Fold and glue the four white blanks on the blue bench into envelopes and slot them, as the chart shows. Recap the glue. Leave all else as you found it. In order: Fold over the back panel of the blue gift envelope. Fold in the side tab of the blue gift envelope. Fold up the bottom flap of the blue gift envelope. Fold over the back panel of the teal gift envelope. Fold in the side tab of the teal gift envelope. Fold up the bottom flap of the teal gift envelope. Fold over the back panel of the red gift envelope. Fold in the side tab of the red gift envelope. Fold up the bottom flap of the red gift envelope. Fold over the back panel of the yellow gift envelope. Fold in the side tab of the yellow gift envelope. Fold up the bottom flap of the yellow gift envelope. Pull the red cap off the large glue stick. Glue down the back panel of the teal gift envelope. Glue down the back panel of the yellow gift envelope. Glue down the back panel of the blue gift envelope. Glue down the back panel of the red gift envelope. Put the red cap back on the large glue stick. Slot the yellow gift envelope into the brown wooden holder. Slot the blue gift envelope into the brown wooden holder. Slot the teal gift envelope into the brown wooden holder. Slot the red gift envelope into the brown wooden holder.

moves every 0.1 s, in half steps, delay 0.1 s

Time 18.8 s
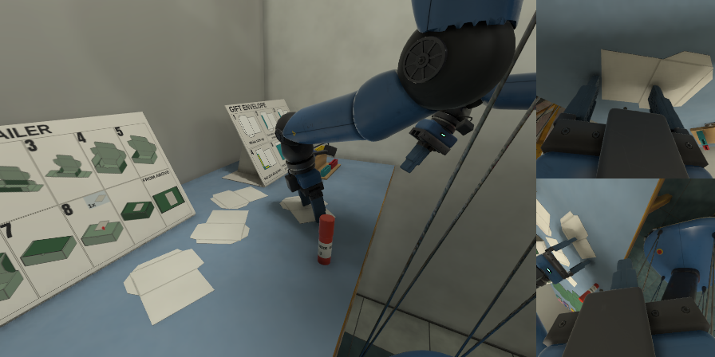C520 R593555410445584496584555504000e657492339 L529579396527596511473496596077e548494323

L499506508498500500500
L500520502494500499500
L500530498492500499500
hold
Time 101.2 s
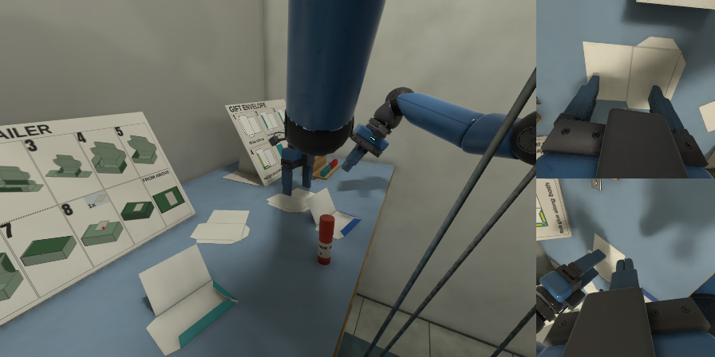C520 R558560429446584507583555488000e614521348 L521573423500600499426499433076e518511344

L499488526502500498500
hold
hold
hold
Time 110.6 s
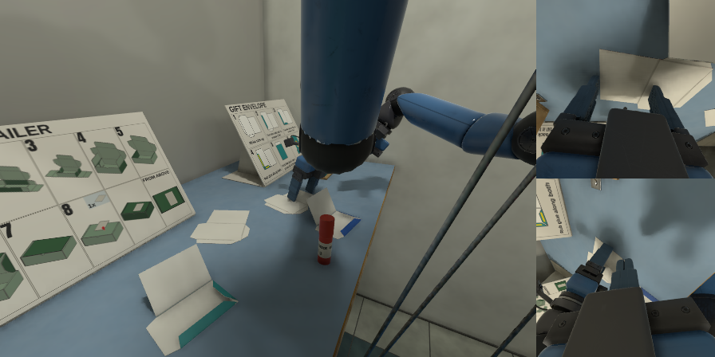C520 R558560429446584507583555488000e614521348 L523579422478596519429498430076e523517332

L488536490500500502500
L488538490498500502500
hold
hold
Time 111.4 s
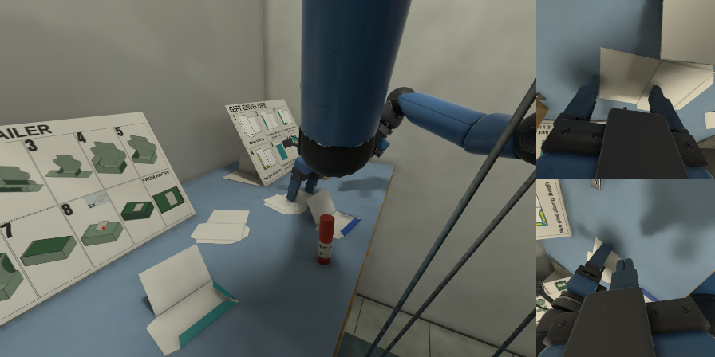C520 R558560428446584508583555488000e614521348 L523579422479595522428500430077e522517331

L488540488491500504506
L488540488491500504500
hold
hold
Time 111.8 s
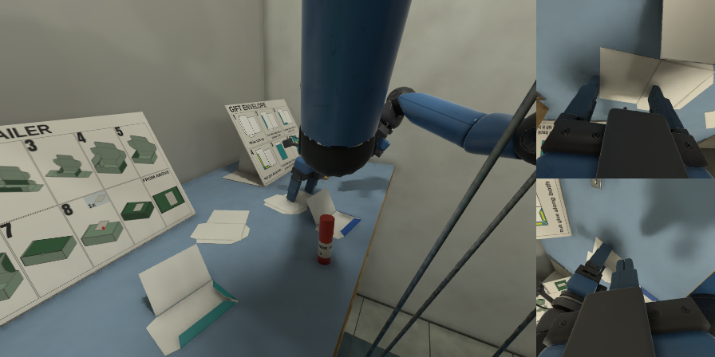C520 R558560428446584508583555488000e614521348 L523579422479595522428500430076e522517331

hold
L488538488496500499500
L488536488501500496500
L488536488503500494500
L490534488503500493500
L490534488503500493500
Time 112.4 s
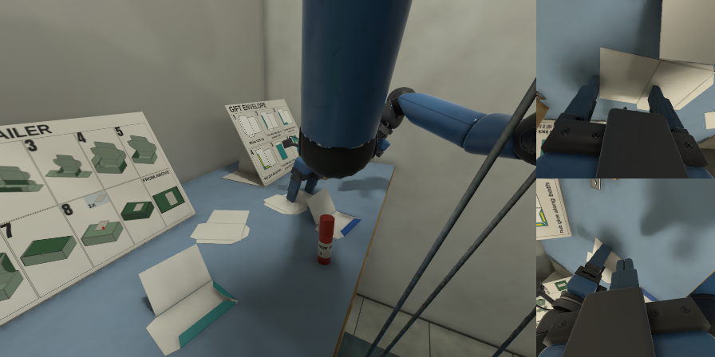C520 R558560429446584508583555488000e614521348 L523579422479595522428501430076e522517330

L490534488503500493500
L490534488503500493500
L490534488503500493500
L488532488505500493500
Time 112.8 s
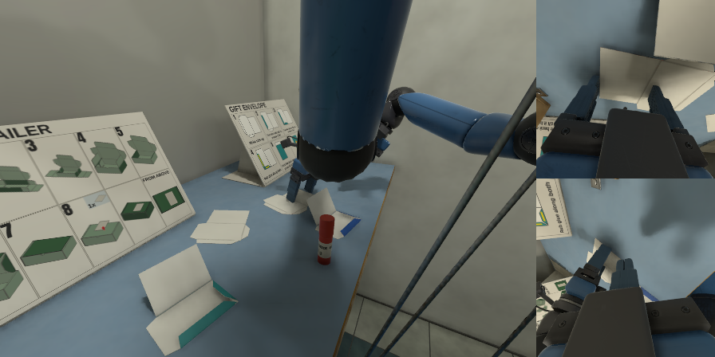C520 R558560428446584508583555488000e614521348 L523579422482595525428505430076e521518328

L488530488506500489500
L488526488509500487500
L487524485511500486500
L487520485513500484500
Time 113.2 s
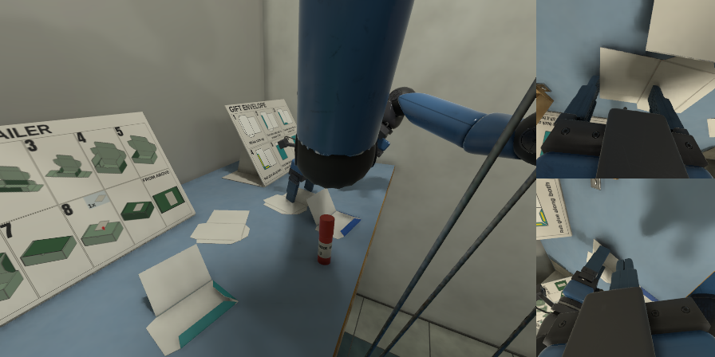C520 R558560429446584507583555488000e614521348 L523578421488594531429514431076e520520324

L487518485513500484500
hold
L490524490501500496500
hold
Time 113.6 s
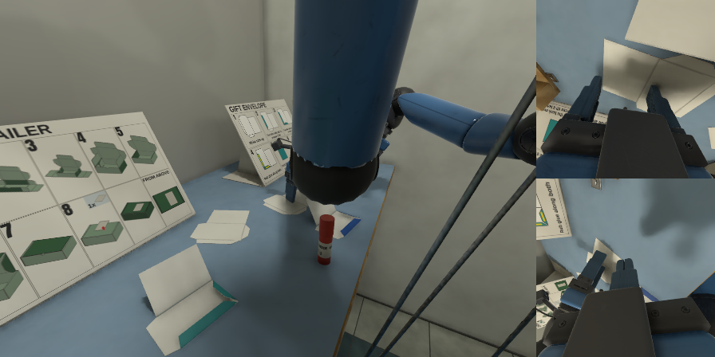C520 R558560428446584507583555488000e614521348 L522576421496592539430525433070e518521319

hold
L492512490
L494500491
L495496493
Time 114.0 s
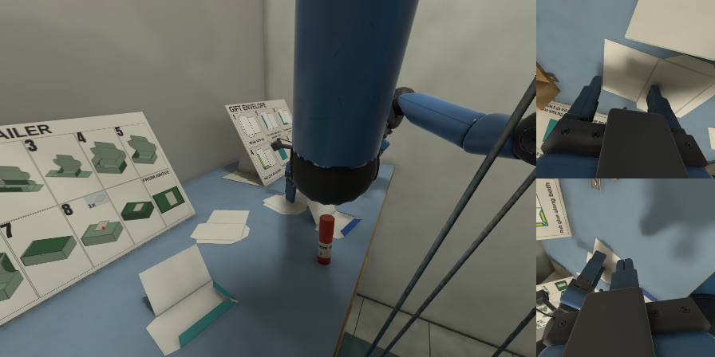C520 R558560429446584507583555488000e614521348 L522576420496593538430525432072e518521318

hold
hold
hold
L502500500
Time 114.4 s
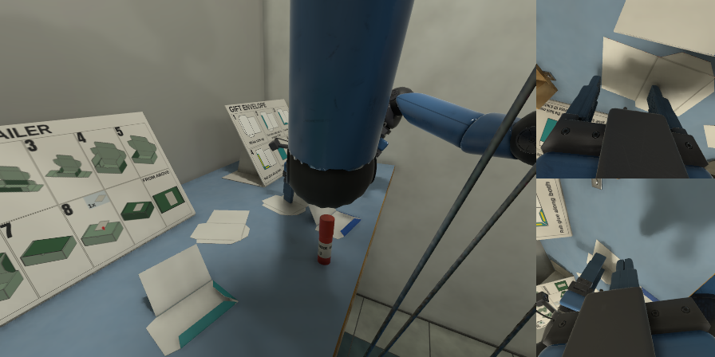C520 R558560429446584507583555488000e614521348 L521576419497593538431525433073e518521318

hold
hold
hold
L502500500
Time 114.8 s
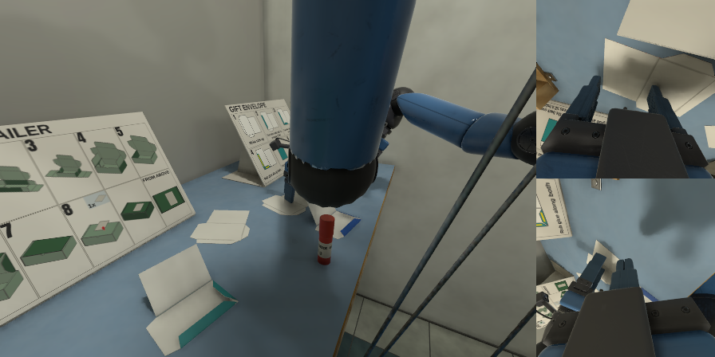C520 R558560429446584507583555488000e614521348 L521576420497593538430525433073e518521318

hold
hold
hold
L510496510493500507504
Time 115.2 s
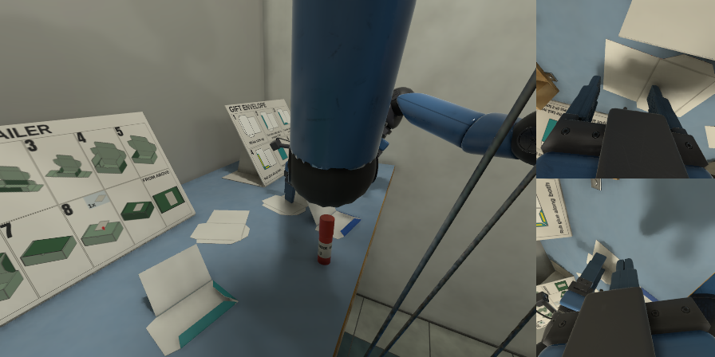C520 R558560429446584507583555488000e614521348 L522576420497593538430525433073e518521318

L519494520481500513500
L517502517464502505500
L509514508448502494500
L503516505445502488500
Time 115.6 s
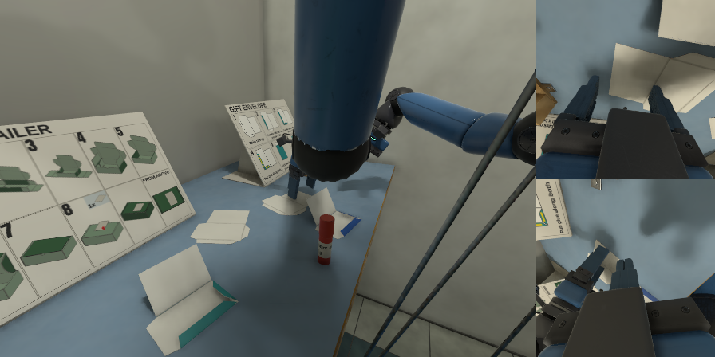C520 R558560429446584507583555488000e614521348 L525576423493598519429508430077e520518329

L502506502465502491500
hold
L501498496498500500500
hold
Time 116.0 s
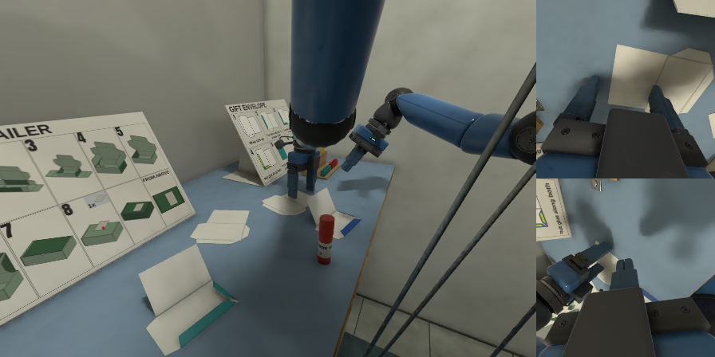C520 R558560429446584507583555488000e614521348 L525578423497600498428496430077e520510345

hold
L498500498509502508500
L495500495515502515500
L496496491519504518500
